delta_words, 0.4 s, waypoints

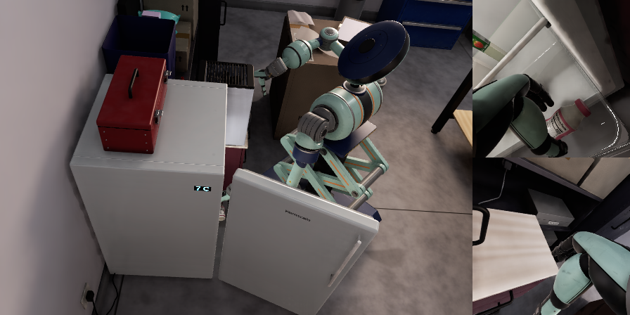R 226 1212 1571, 0 100 0, -70 0 71, 96, tips 15 -12 123, 21 106 124, 4 106 125, -13 107 122. L 85 1711 1140, 12 98 -14, 99 -11 9, 62, tips 15 -8 124, 21 -86 126, 4 -85 125, -13 -86 122. Camera 1852, 7 75 66, 100 -10 0

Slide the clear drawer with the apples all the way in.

R right 0 L right 4 up 77 near 18 tipaway 2 cw 1 tipleft 1 open 1t500500500i500500500m500500500r500500500
